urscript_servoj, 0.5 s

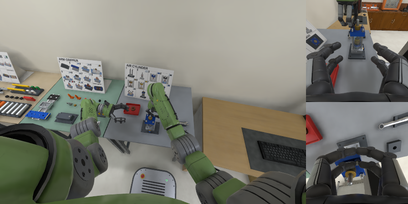R joints -31 8 48 49 132 132 -92, 499 54 148, 0 0 -100, -26 -97 0, 0, tips 18 -7 130, 18 5 130, -18 12 131, -18 -12 131. L joints 39 18 37 14 134 -165 41, 461 259 160, 0 -97 -26, -100 0 0, 72, tips 18 44 147, 18 -44 147, -18 -43 147, -18 44 146. Torso joints 826. Base. Camera 106 13 843, 58 8 -81, 14 -99 0
servoj([-0.5397, 0.1363, 0.8301, 0.8580, 2.2991, 2.3022, -1.6105]) # right
rq_move(255) # right
set_thumb([0.018, -0.007, 0.130]) # right
set_index([0.018, 0.005, 0.130]) # right
set_middle([-0.018, 0.012, 0.131]) # right
set_ring([-0.018, -0.012, 0.131]) # right
servoj([0.6735, 0.3192, 0.6505, 0.2428, 2.3444, -2.8794, 0.7216]) # left
rq_move(109) # left
set_thumb([0.018, 0.044, 0.147]) # left
set_index([0.018, -0.044, 0.147]) # left
set_middle([-0.018, -0.043, 0.147]) # left
set_ring([-0.018, 0.044, 0.146]) # left
set_torso([0.826])
set_base([0.000, 0.000, 0.0000])

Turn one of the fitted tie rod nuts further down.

servoj([-0.5274, 0.1166, 0.7760, 0.9692, 2.2539, 2.3703, -1.0681]) # right
set_thumb([0.018, -0.002, 0.126]) # right
set_index([0.018, -0.003, 0.124]) # right
set_middle([-0.018, 0.000, 0.124]) # right
set_ring([-0.018, 0.000, 0.124]) # right
servoj([0.6732, 0.3151, 0.6557, 0.2427, 2.3451, -2.8798, 0.7229]) # left
rq_move(110) # left
set_middle([-0.018, -0.044, 0.147]) # left
set_ring([-0.018, 0.044, 0.147]) # left
set_base([0.000, 0.000, 0.0002])
